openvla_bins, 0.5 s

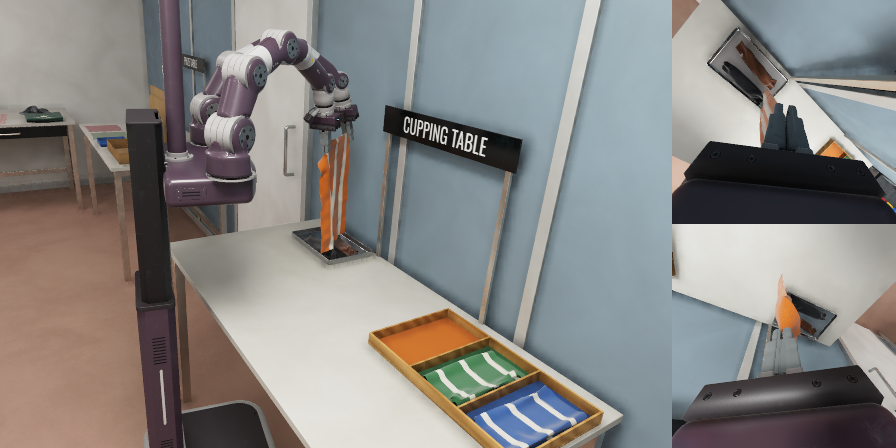R -34 -262 1763, 3 87 50, -92 -17 36, 2. L 50 -331 1956, 19 85 49, 91 4 -42, 6. Base. Camera 885, 6 -93 -36

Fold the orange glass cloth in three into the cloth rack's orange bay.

128 128 128 128 128 128 0 128 128 128 128 128 128 5 128 128 128
